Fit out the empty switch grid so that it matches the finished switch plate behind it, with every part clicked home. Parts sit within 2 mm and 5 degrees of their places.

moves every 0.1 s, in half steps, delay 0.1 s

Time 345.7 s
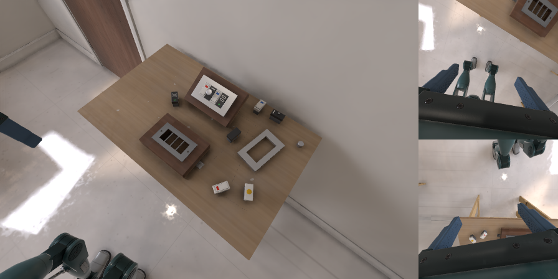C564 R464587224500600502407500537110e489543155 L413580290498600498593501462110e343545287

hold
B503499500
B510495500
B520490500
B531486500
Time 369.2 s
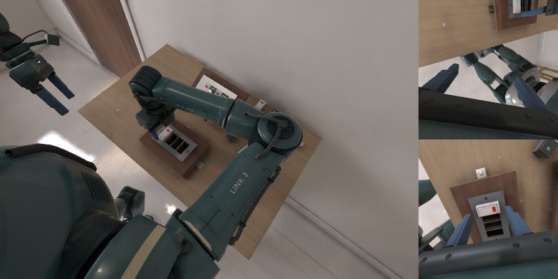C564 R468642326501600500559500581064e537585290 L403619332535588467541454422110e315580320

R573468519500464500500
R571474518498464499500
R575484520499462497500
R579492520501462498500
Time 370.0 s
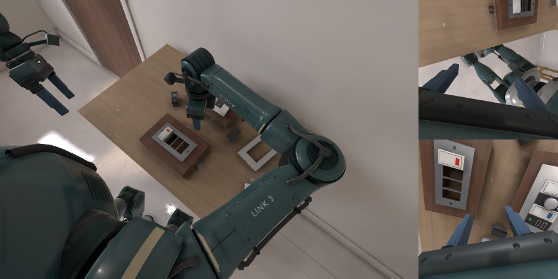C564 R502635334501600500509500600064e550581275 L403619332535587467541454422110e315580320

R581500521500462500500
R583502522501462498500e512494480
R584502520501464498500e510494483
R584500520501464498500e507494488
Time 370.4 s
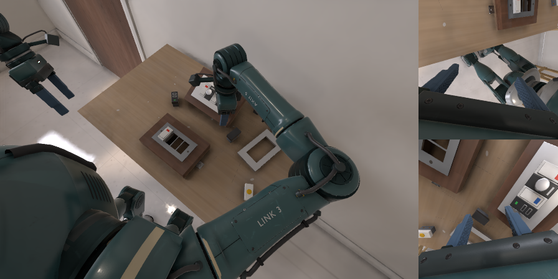C564 R520635338501600501481500598064e553581271 L403618332535588467541454422110e315579320

R584500520500464500500
R581498521500462500500
R581500521499462497500
R581500521501464498500
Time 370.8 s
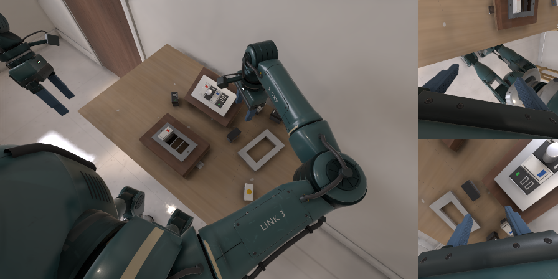C564 R538635342501600501456500590064e553580270 L403619332535588467541454422110e315580320

R582498519501464498500
R582498519501464498500
R583500522501462498500
R578504522500464500500
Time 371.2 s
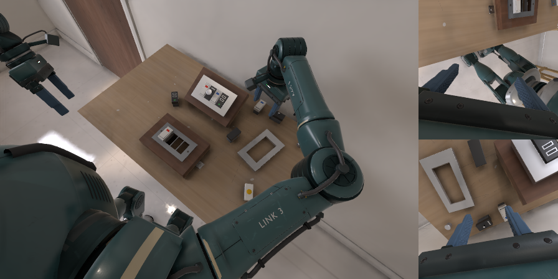C564 R556635347501600501434500575064e551580273 L403619332535588467541454422110e315579320

R561518516498470499500
R540532511499478497500
R528540508501482498500
R526536507501484498500
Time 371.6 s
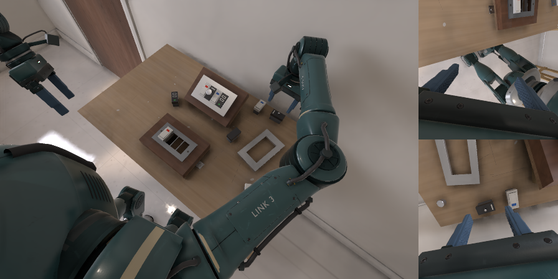C564 R567640350501600501420500560064e548583278 L403619332535588467541454422110e315579320

R516522505501490498500
R506508501
hold
R500500500500500500500
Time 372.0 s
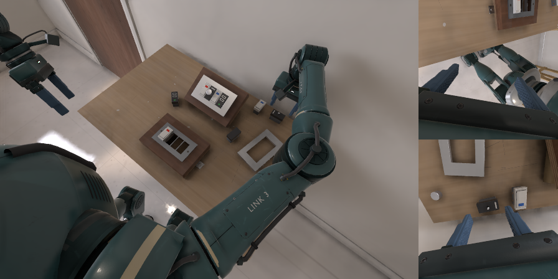C564 R570644350501600501416500555064e547584280 L403619332535588467541454422110e315579320

hold
hold
R500516500
R500532500
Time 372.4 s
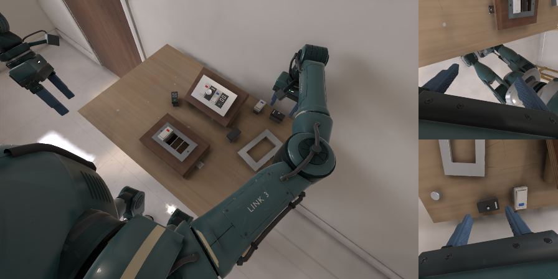C564 R570644351501600501416500555064e547585280 L403619332535588467541454422110e315579320

R499540502
R499538502
R502528501
R503518499
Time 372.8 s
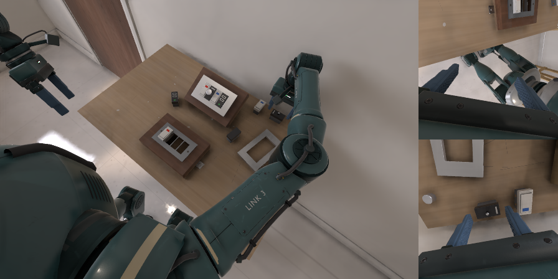C564 R570652351501600501416500555064e545588281 L403619332535588467541454422110e315580320

R500514500
R500512500
R500508500
hold
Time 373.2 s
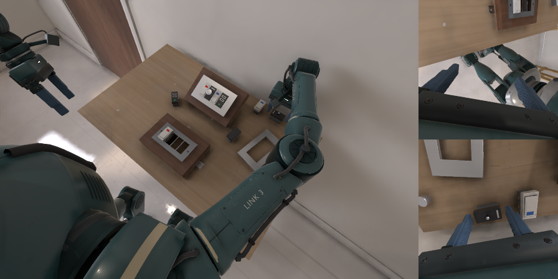C564 R571655351501600501416500555064e545590281 L403619332535588467541454422110e315579320

hold
R500500500501500503460
R500500500499500502460
R500500500500500500460
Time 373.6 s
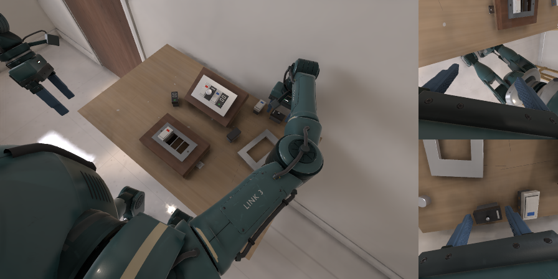C564 R571655351500600502416499555059e544590282 L403619332535588467541454422110e315579320

R500498500501500498460
R500500500500500500490
R500500500500500500490
R499500502500500500490
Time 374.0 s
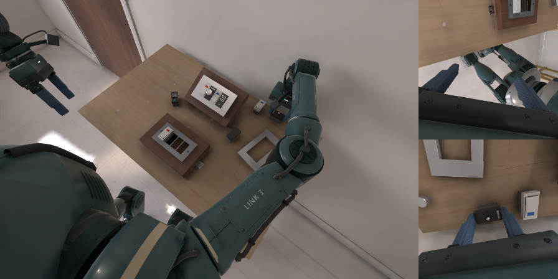C564 R570655351501600501416500555049e545590281 L403619332535588467541454422110e315579320

hold
hold
hold
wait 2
R493476496
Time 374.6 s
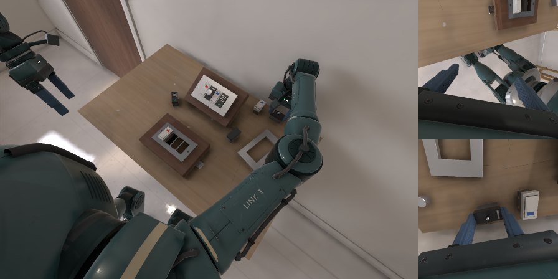C564 R570655351501600501416500555049e545590281 L403619332535588467541454422110e315579320

R483452494500502500500
R465444488500514500500
R449452483499526502500
R441454481499530502500
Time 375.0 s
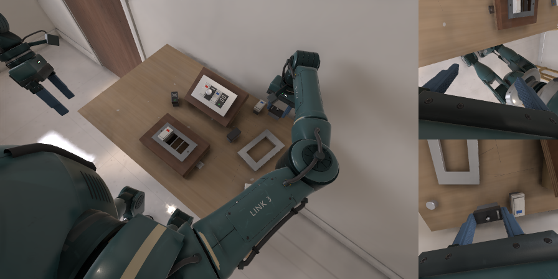C564 R563645349501600502422500563049e550585275 L403619332535587467541454422110e315580320

R437454480499532502500
R437454480500532500500
R440458480500532500500
R435474479499534502500
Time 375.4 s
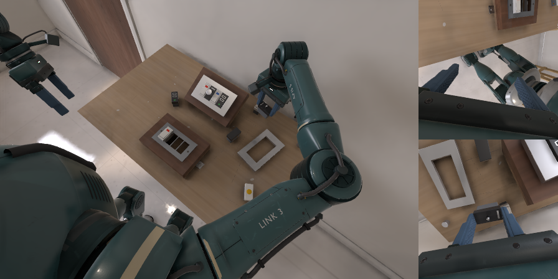C564 R552636345502600502436500577049e553582271 L403619332535587467541454422110e315580320

R427490477499536502500
R426500476499536502500
R426500476499538502500
R427500477499538502500e502494497
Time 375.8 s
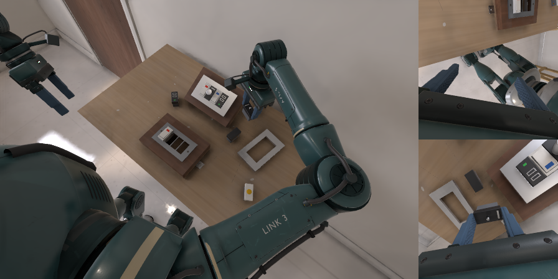C564 R536634340502600501459500591049e554581268 L403619332535587467541454422110e315580320

R426500479500536500500
R426500479502536501500
R425500478501536503500
R425500478499536502500
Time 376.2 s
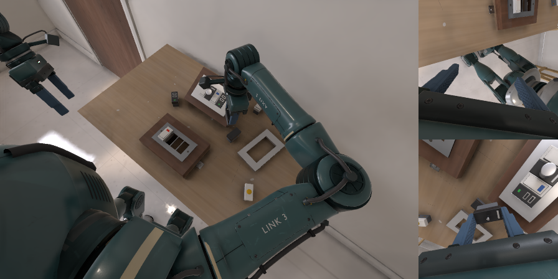C564 R518634334501600501488499599049e554580269 L403619332535588467541454422110e315579320

R426500479500536500500
R426502479500538500500
R426502479499536502500
R427500477499536502500
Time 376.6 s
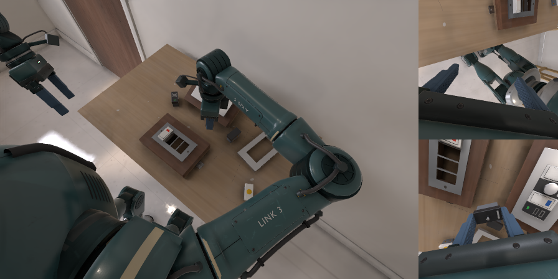C564 R504634330502600500512499599049e552580272 L403619332535588467541454422110e315579320

R426498476500536500500
R424500475500538500500
R425500478500538500500
R426500479499536502500
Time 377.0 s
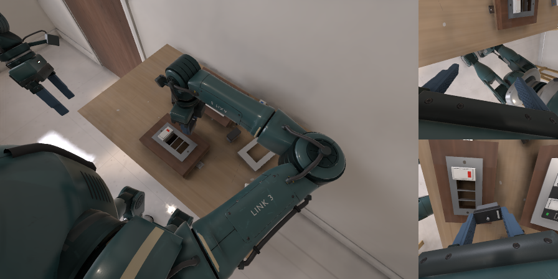C564 R486634325502600500541499591049e547581280 L403619332535588467541454422110e315579320

R431500479499534502500e468494537
R451510484500524500500
R475518492500514500500
R486524496499508502500
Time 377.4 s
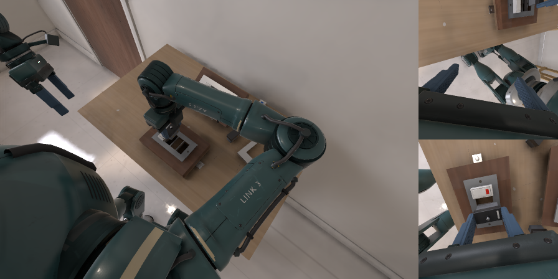C564 R475636322501600500557500582049e542581286 L403619332535588467541454422110e315580320

R488524497500506500500
R492514498
R498504499502500501500
hold
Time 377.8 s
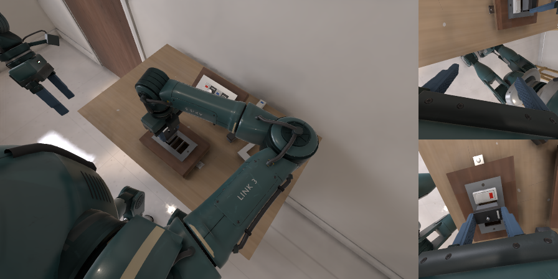C564 R473639321501600500559500580049e540583287 L403619332535588467541454422110e315580320

hold
R499508502
R499516502498500499500
R499514502
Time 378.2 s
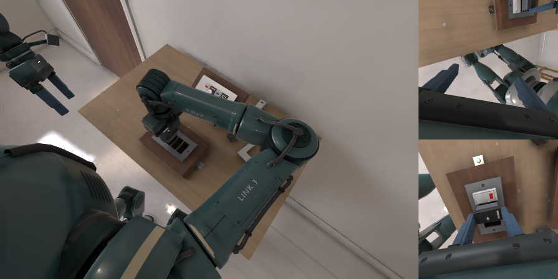C564 R473640321501600500559500581049e541583286 L403619332535588467541454422110e315580320

R500510500
R500508500
R500506500
hold
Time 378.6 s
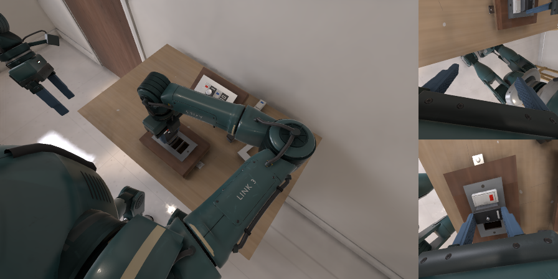C564 R473643322501600499559500581049e540585287 L403619332535588467541454422110e315580320

hold
R500500500
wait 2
R500502500
hold
R501504498
R501506498
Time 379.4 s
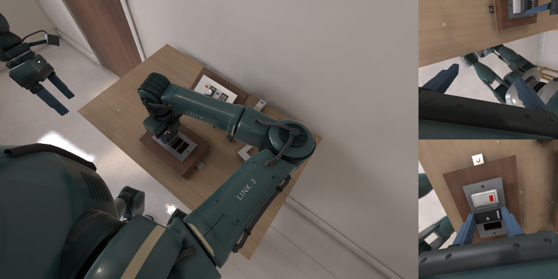C564 R473643322501600499559500581049e540585287 L403619332535588467541454422110e315580320

R500506500
hold
R500502500
hold
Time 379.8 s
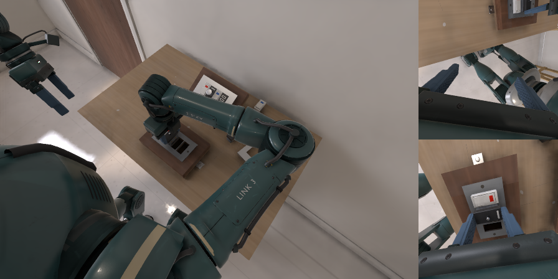C564 R473644321501600499559500581049e540586287 L403619332535588467541454422110e315580320

hold
R500506500500502500500
R500512500
R500514500
R500512500
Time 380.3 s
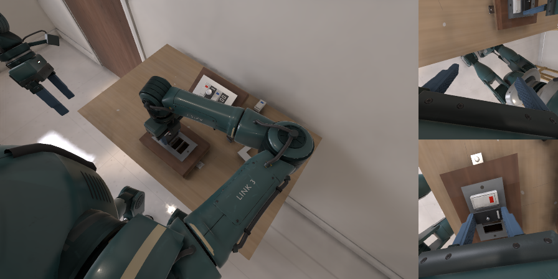C564 R473646322501600499560500580049e540586287 L403619332535588467541454422110e315580320

R500512500
R500514500
R500514500
R500514500
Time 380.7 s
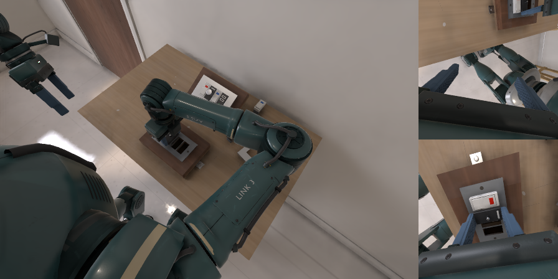C564 R473648322501600499560500580049e540587287 L403619332535588467541454422110e315580320

R500516500
R500518500
R500516500
hold
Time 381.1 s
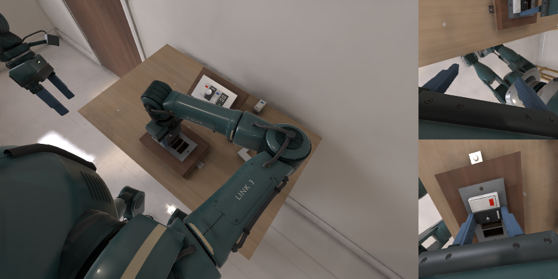C564 R473649322501600499560500580049e540588287 L403619332535588467541454422110e315580320

hold
hold
R500510500
R500512500
R500516500
R500518500
R500522500
R500524500
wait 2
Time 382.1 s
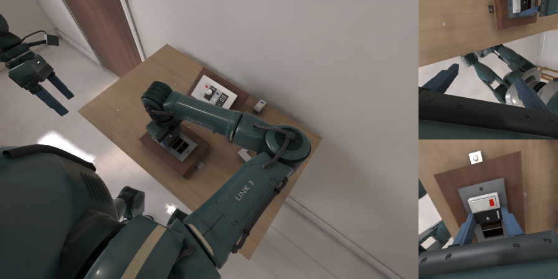C564 R473650322501600499560500580049e540589287 L403619332535588467541454422110e315580320

hold
hold
R500522500
R500518500
R500514500
R500510500
R500506500
R500502500
R500498500
R500494500
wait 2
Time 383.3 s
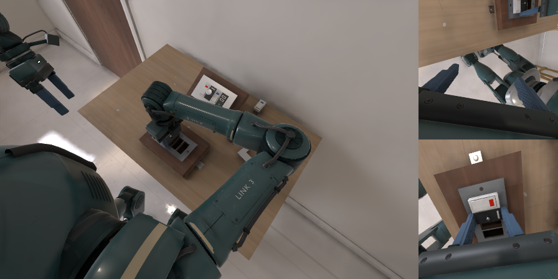C564 R473650322501600499560500580049e540589287 L403619333535587467541454422110e315580320

R500494500500500500514
hold
hold
hold
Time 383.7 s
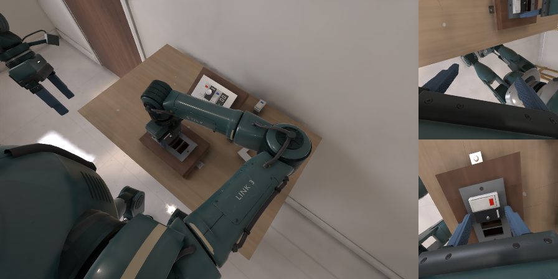C564 R473649322501600499560500580063e540588287 L403618332535588467541454422110e315580320

R501486498
R501460498
R501456498
R500478500
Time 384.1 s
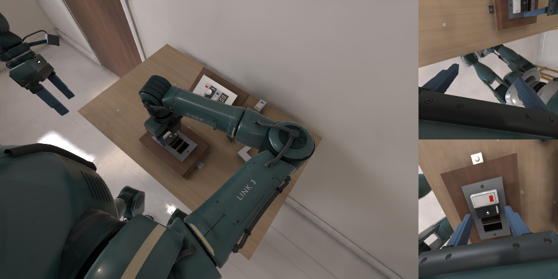C564 R473642321501600500560500580063e541585287 L403618332535588467541454422110e315580320

R500496500
hold
hold
R521488504
R541476509
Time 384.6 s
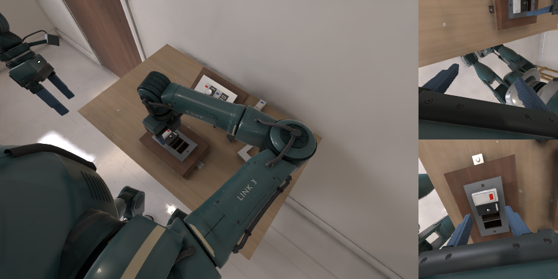C564 R473642321501600499560500580063e541585287 L403619332535588467541454422110e315580320

R550472510
R550474510
R562482517
R575490522
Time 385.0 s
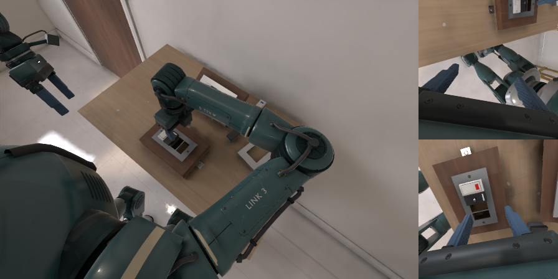C564 R485636324501600499560500580063e547581279 L403619332535587467541454422110e315580320

R581494524
R581494524
R580494526
R582496527
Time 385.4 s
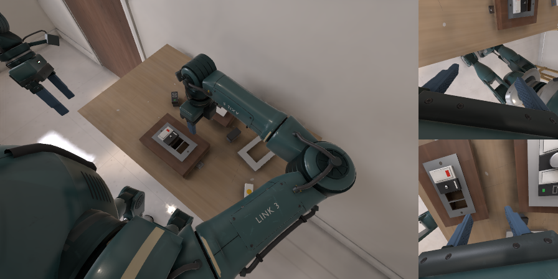C564 R500634328501600499560500580063e551581273 L403619332535588467541454422110e315580320

R583496525
R581496524e511490481
R580494526
R580496530
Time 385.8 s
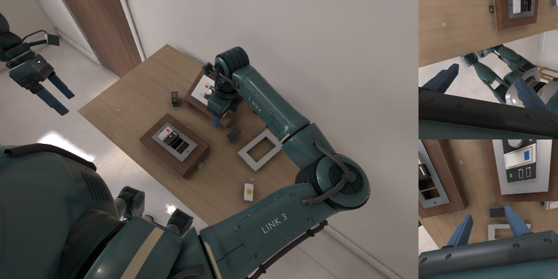C564 R517634333501600499560500580063e554580268 L403618332535588467541454422110e315580320

R577502542501502498500
R573506556
R570508566
R571508569
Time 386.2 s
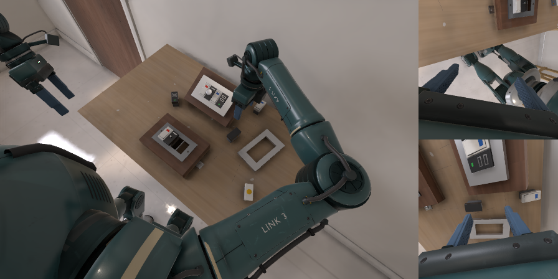C564 R534634342501600499560500580063e553580270 L403619332535588467541454422110e315580320

R572508567
R567510562
R546520544
R523532523
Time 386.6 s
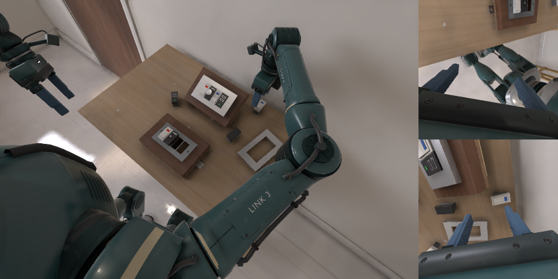C564 R550635356501600499560500580063e545581282 L403619332535588467541454422110e315580320

R512540514
R511538513
R506524509
hold
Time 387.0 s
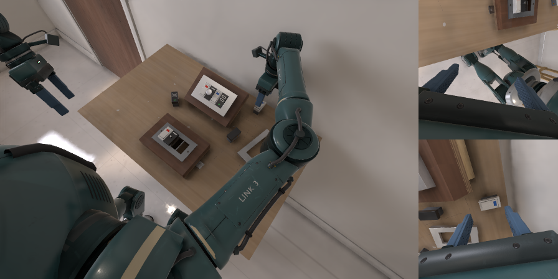C564 R554644360501600499560500580063e540585287 L403619332535588467541454422110e315580320

hold
hold
R499514502
R498530503
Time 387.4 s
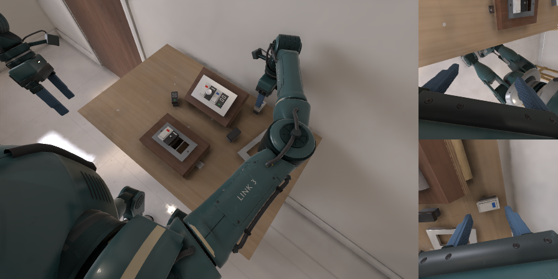C564 R554644360501600500560499580063e540585287 L403619332535588467541454422110e315580320

R498540503498498499500
R498538503
R497528501
R497518501
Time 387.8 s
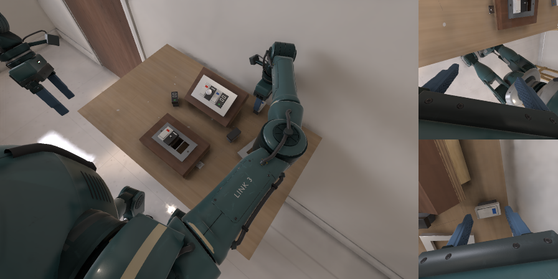C564 R553652361502600499560500580063e538589289 L403619332535588467541454422110e315580320

R500514500
R500514500
hold
hold
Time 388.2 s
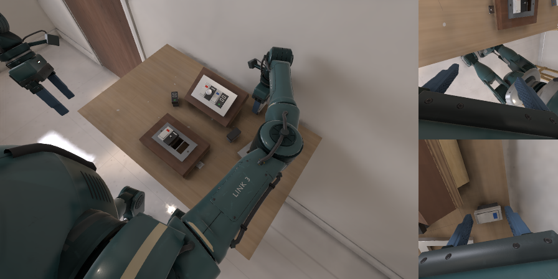C564 R553655361502600499560500580063e537590289 L403619332535588467541454422110e315580320

R502500501500500500460
R502500501500500500460
R500500500500500500460
R498500499500500500460
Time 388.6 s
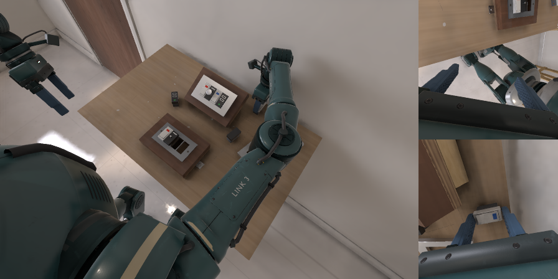C564 R553655361502600499560500580050e537590289 L403619332535588467541454422110e315580320

R500500500500500500490
R500500500500500500490
R500500500500500500490
hold
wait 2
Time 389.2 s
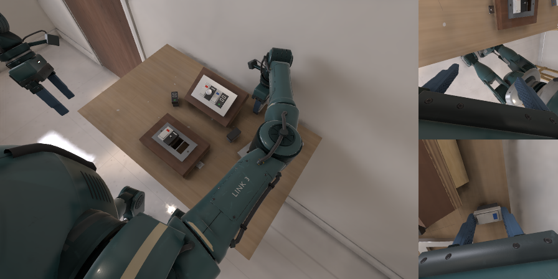C564 R553655361502600499560500580049e537590289 L403619332535588467541454422110e315580320

hold
R501476498
R502450497
R500438493
R494440487
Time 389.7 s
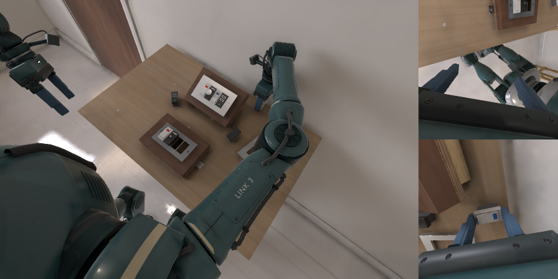C564 R554648361502600499560500580049e539587288 L403619332535588467541454422110e315580320

R493438484
R489440479
R467462461
R444486442
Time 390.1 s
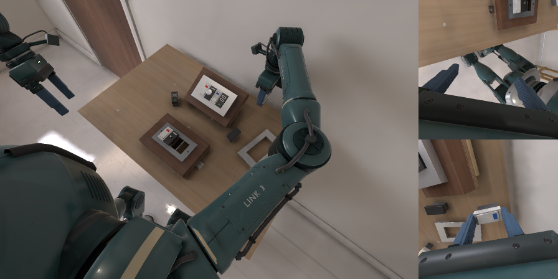C564 R551636357502600499560499580049e544581283 L403619332535587467541454422110e315580320

R435498430
R433498426
R432498428
R429498431e523492458
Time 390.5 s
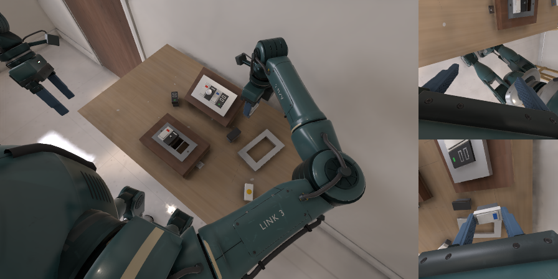C564 R536634340503600499560499580049e555581268 L403619332535587467541454422110e315580320

R423502446
R415504462
R410506471
R409504473
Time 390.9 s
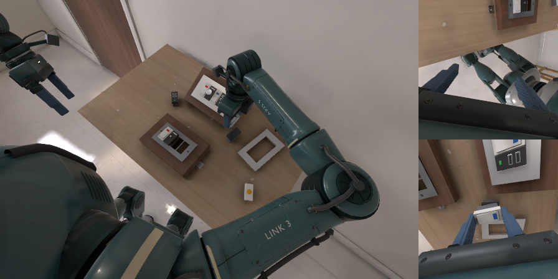C564 R518635331502600499560499580049e555580266 L403619332535587467541454422110e315580320

R409504473
R412504472
R410504471
R410504471
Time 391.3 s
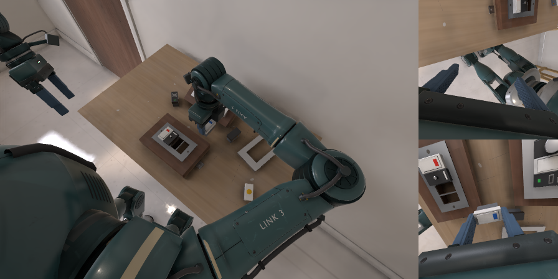C564 R499636325502600499560499580049e552581272 L403619332535588467541454422110e315580320

R407504472
R413504473
R439508481
R465514488
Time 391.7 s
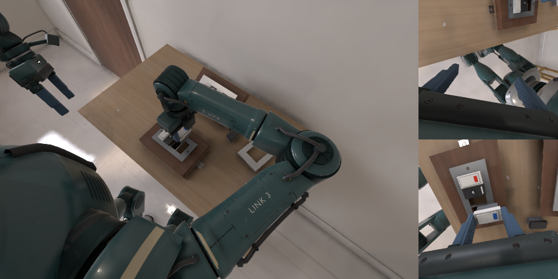C564 R482637319502600499560499580049e546582281 L403619332535588467541454422110e315580320

R478518494
R483516494
R489510495
hold
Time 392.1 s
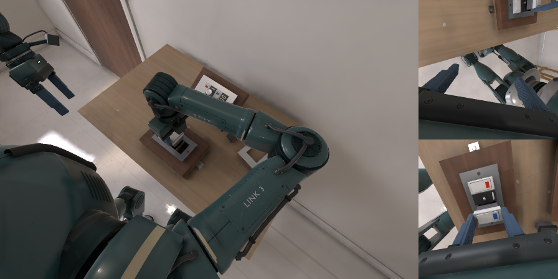C564 R478640318502600499560500580049e544584283 L403619332535588467541454422110e315580320

hold
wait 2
R502504501
R503508499
R503508499
